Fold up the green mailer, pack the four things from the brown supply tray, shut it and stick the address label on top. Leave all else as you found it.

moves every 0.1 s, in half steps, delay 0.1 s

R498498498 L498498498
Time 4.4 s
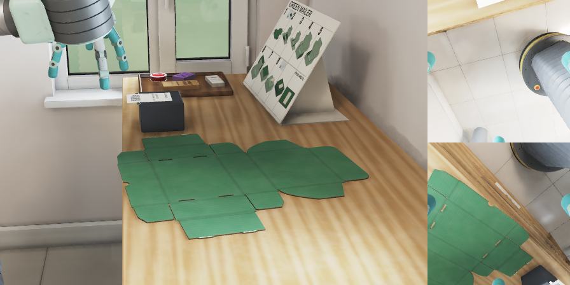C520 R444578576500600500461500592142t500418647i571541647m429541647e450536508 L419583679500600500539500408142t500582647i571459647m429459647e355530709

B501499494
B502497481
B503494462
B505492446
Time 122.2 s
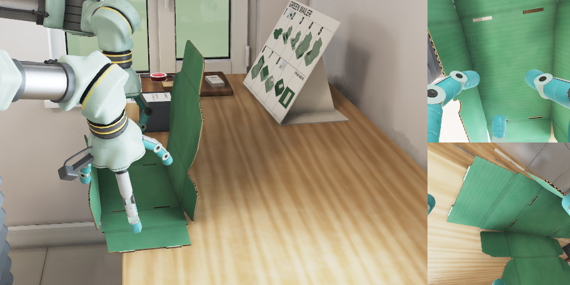C520 R465613518509589545480457588142t500418647i571541646m429541646e409543443 L455615585499600500583500556062t500542647i530484650m464480646e426562648

R474502525479504514500 L524564520500482500500
R474502523479504514500 L510578508
R474502523479504514500 L502582502e492546492
R475506521479502512500 L496568501
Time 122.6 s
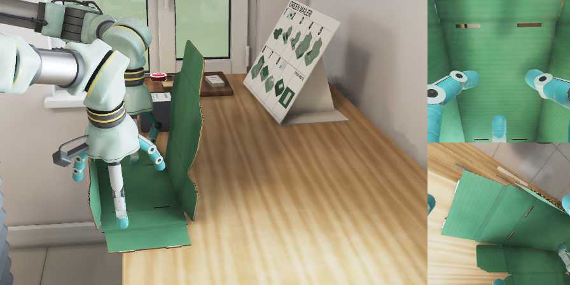C520 R461614521503594534486467593142t500418647i571541646m429541646e414540448 L459626588499600500576500565062t500542647i530484650m464480646e424568649

R477514520481502510500 L493550503
R484526515488502508500 L495528503
R490540510 L495518503
R494552507 L495512503
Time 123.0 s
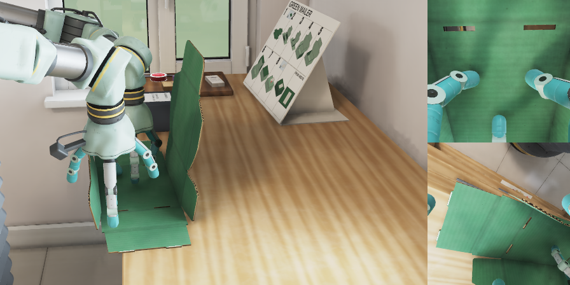C520 R458617524498597525489475596142t500418647i571541646m429541646e420537454 L459634588499600500576500565062t500542647i530484650m464480646e423574648

R495556505 L498510502
R497550505 L500512502
R497540503 L500510502
R499526504e510512510
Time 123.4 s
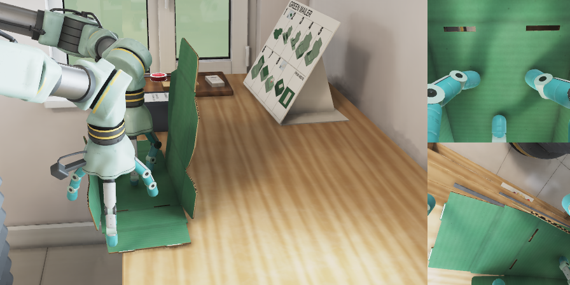C520 R457626524497597525489475596142t500418647i571541646m429541646e422542456 L458635588499600501576500565061t500542647i529484649m464480646e423574648

Lt500499500
hold
hold
hold
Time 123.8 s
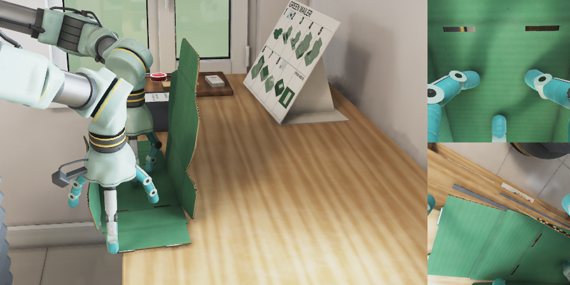C520 R457629524497597525489475596142t500418647i571541646m429541646e423544456 L459635588499600501576501565061t500541647i529484649m464480646e422573648

Lt500501500
hold
Lt500501499
Lt500501499
R500496502
hold
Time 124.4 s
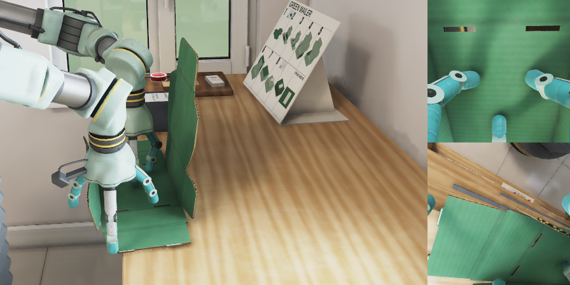C520 R457629524497597525489475596142t500418647i571541646m429541646e423544456 L458635588498600501576501565061t500542646i529484649m464480646e422573648

Lt500500501
Lt500500502
Lt500500503
Lt500499502
R500498502
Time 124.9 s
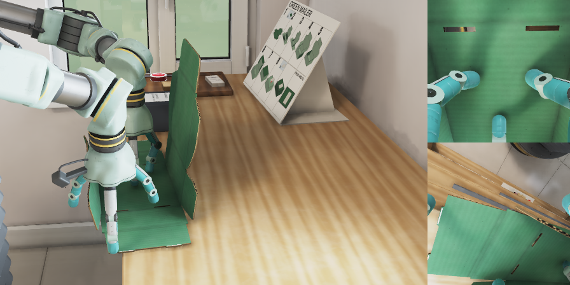C520 R457629524497597525489475596142t500418647i571541646m429541646e423544456 L458635588498600501576501565061t500542648i529484649m464480646e422573648

R502498500498504500500 Lt500499499
R508498500500510500500 Lt500501498
R515496499500518500500 Lt500504497
R521496498500526500500 Lt500504497
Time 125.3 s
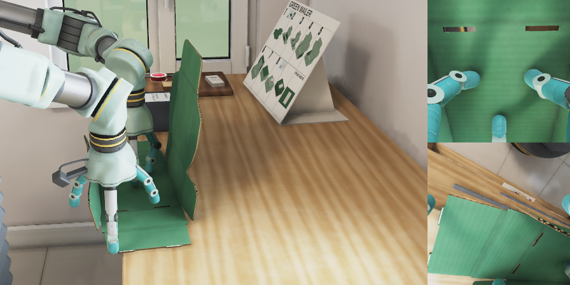C520 R458629524498597524491476597142t500418647i571541646m429541646e423543457 L458635588498600501576501565061t500541648i529484649m464480646e422573648

R525498499500528500500
R527498498500530500500 Lt500497501
R527500498500528500500 Lt500497502m500499501
R529498498500526500500
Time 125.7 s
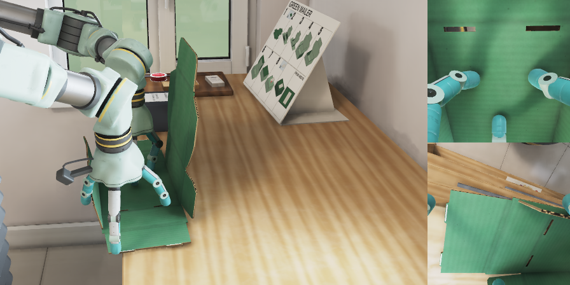C520 R462629524501597525505475597142t500418647i572541646m429541646e423543457 L458635588498600501576501565063t500544645i529484649m464480646e422573648

R534498501498520500500
R540494505498516500500i498500501
R545494508
R548494513 Li500499501
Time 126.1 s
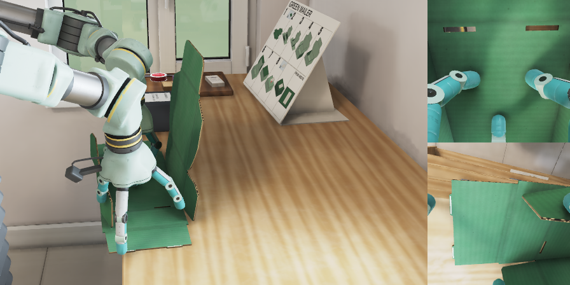C520 R468629524504597524518476595142t500418647i573541646m429541646e425543459 L458635588498600501576501565061t500542647i529485649m464479647e422573648

R546496514500496500500i497501501
R544498516500490500500 Li502498501
R539498517500482500500i498503500 Lm500501499
R535498518500476498500
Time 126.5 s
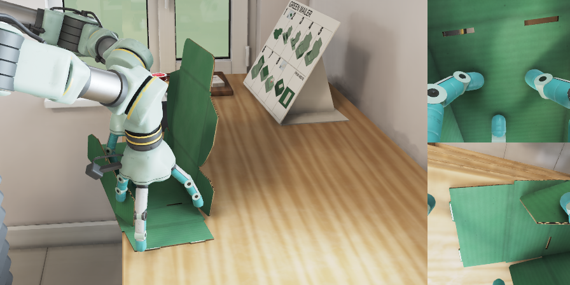C520 R476629525504597524517476596142t500418647i571539647m429541646e428544464 L459635588499600501576500565058t500542647i526488648m464479647e422573648

R525498518500472498500 Lm501500499
R515498518500472498500i498503500 Li503496502m500499500
R506498518500472500500i498503500
R500496518500472500500
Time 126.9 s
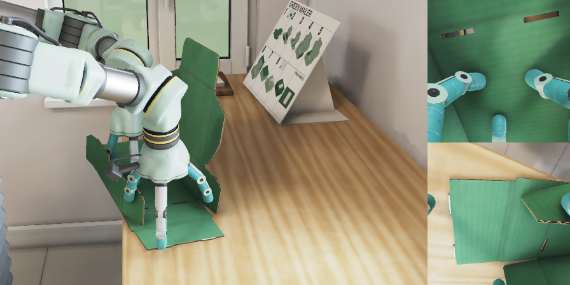C520 R480629528500597524502476597142t500418647i571540647m429541646e431546469 L459635588499600501576500565057t500542647i525489647m465480646e422574648

R486498515500474500500
R475498511500476500500e503500505 Li503497502
R468498507500482500500
R472498504498486500500 Lm499500501
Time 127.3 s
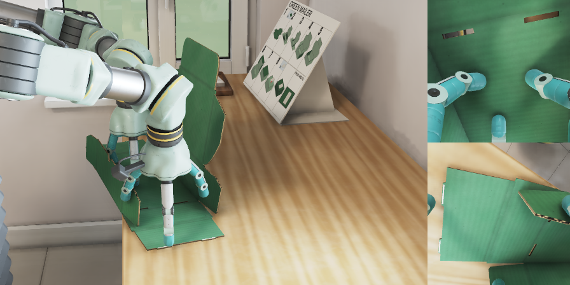C520 R479629530497597524487475596142t500418647i570542647m429541646e432547471 L459635588499600501576500565057t500542647i525490647m465479646e422574648

R481496502
Ri501499500
R496498501500500500500i501498500 Lm499499501
hold
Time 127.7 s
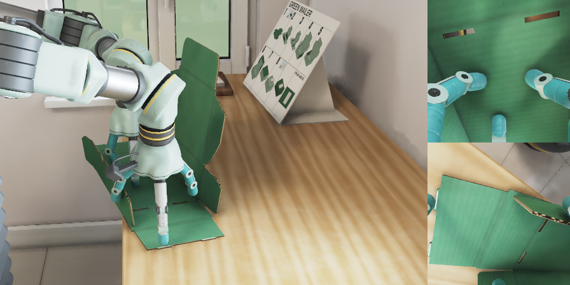C520 R476629531495597524481476595142t500418647i570543647m429541646e432546470 L459635588499600500576500565057t500542647i525490647m465480647e422574648

Lm498498501
Rt500502500i499499500m502499500
Rt500510500i491495500m509495500
R495496503t500512500i490494500m510494500
R493496505502500500500t500510500i501500500m510494500
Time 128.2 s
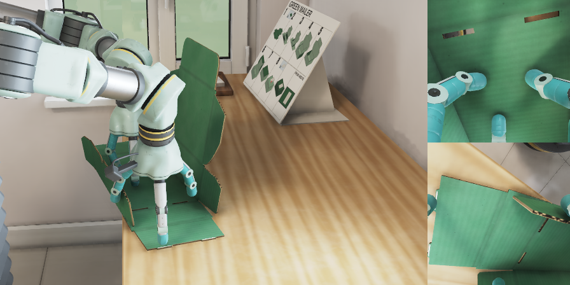C520 R476629531495597524481476595141t500421647i568539647m432539647e432547470 L459635588499600500576500565057t500542647i525490647m465480647e422574648

R490496508t500507500i506503500m510494500
R488496510t500506500m510494500
R486498509502500500500t500505500m510494500
R486498509t500506500m509495500
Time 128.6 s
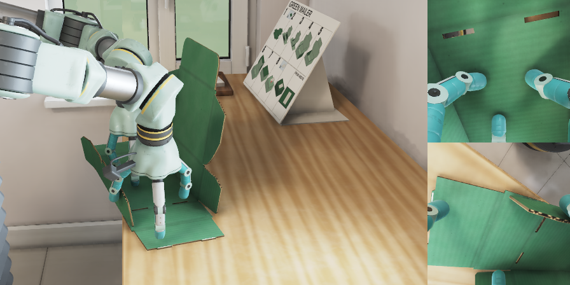C520 R475629532495597525481475595123t500434647i570540647m446531647e432547469 L459635588499600500576500565057t500542647i525490647m465480647e422574648

R488498510502500500500t500506500m504498500
R488498510502500500500t500505500m504498500
R488498510504500501500t500505500
R486498509t500504500
